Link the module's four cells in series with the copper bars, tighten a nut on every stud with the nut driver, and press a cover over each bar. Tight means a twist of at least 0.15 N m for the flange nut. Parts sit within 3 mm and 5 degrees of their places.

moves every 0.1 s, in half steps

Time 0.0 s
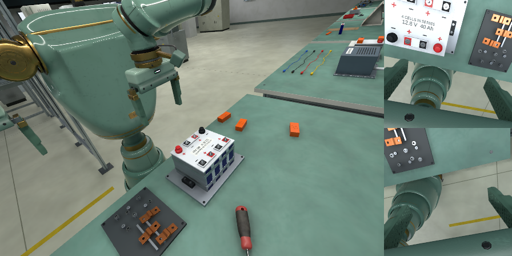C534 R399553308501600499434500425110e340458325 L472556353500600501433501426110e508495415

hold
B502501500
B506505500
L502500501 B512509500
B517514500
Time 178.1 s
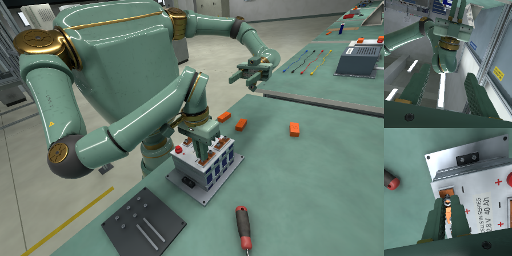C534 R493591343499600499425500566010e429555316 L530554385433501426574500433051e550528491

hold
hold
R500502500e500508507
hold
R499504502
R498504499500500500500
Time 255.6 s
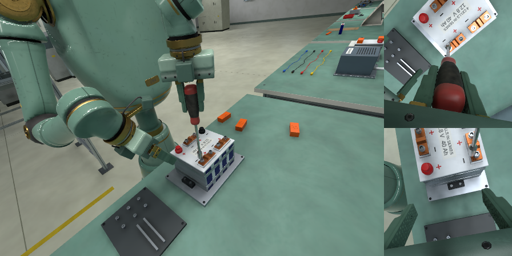C534 R467579338535586538574499433094e387554350 L493551343497600501599504491030e521469404

L503502500500484500500
L502502501
hold
L502500501
L502498501
L503498500
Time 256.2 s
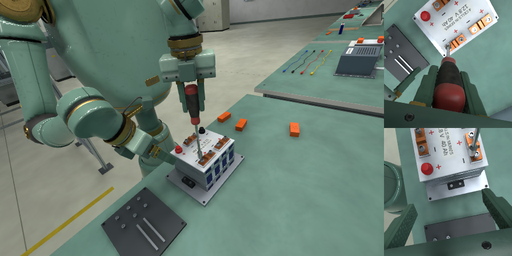C534 R468579338535586538574499433094e387554350 L494551343496600501600504496030e522469405

L503498500
L503498500
L503498500
hold
hold
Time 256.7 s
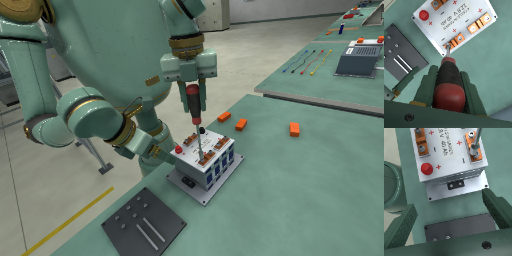C534 R468579338535586538574499433094e387554350 L494551343496600501600504496030e522469405

hold
L500500500
L500502500
L499504502
L499504502
L499504502500504500500
L499504502500512500500
L499504502500518500500
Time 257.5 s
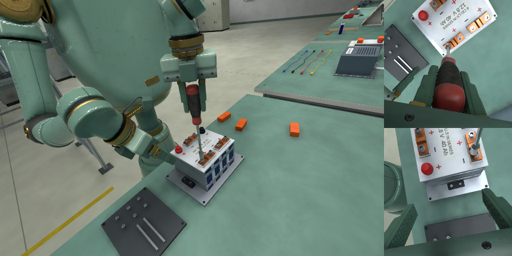C534 R468579338535586538574499433094e387554350 L494551343497600501600503494030e522469404

L499504502500520500500
L500504500502520501500
L500504500502520501500
L498504503500520500500
L498504503500520500500
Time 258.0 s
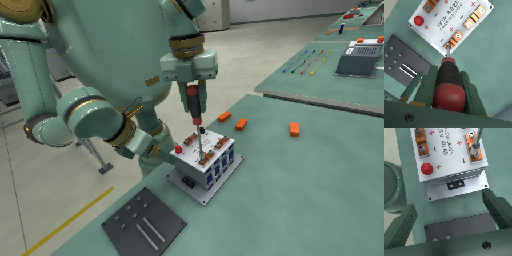C534 R468579338535586538574499433094e387554350 L494551343497600501597503475030e521469404

L499504502502520501500
L499502502502520501500
L499504502502520501500
L499504502502520501500
L499504502502516501500
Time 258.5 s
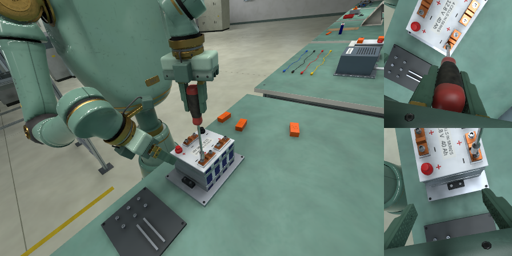C534 R468579338535586538574499433094e387554350 L495551343497600502591503459030e521469404

L498502503
L499502502
L499500502
hold
L497498505500500500500
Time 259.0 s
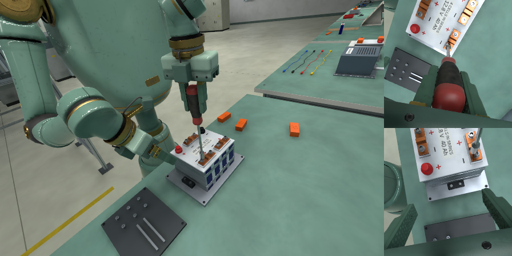C534 R468579338535586538574499433094e387554350 L495551343497600502590504456030e521469404

L497498505
L495498504
hold
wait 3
L500500500
L500502500
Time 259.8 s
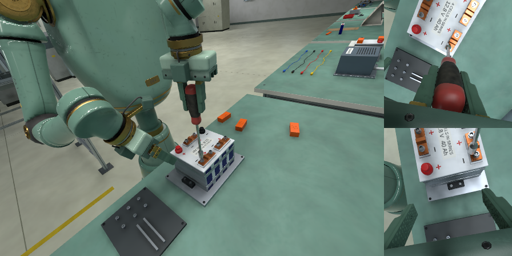C534 R468579338535586538574499433094e387554350 L494551343497600502590503456030e521469404

L501504498
hold
L501504498500496500500
L501504498500488500500
L500504500498482499500
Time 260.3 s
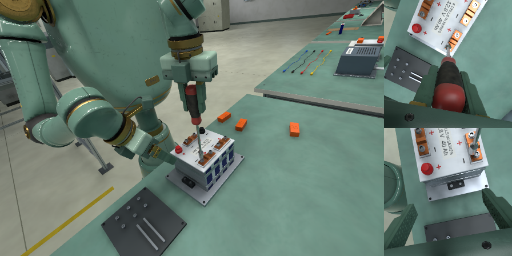C534 R468579338535586538574499433094e387554350 L494551343497600503591504459030e521470404

L500504500498482499500
L502504501498482499500
L502502501498480499500
L502502501498480499500
L503504500500480500500
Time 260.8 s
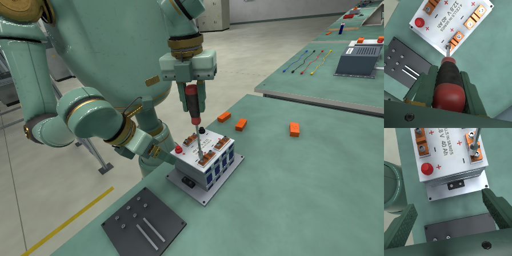C534 R468579338535586538574499433094e387554350 L494551343496600501597504475030e521469404

L503504500500480500500
L497504500500480497500
L497504500500482497500
L503502500500482500500
L503502500500484500500
